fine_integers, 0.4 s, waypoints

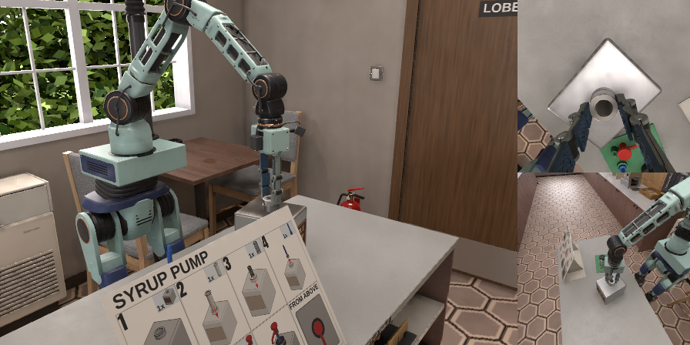R 540 74 193, 1 1 -100, 94 -34 0, 39. Camera 1215 -774 598, -62 73 -30, 77 64 -1
53990,7363,19308,-25685,-18075,-126,3945

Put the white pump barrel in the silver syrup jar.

53983,7379,18840,-25685,-18070,-79,3430
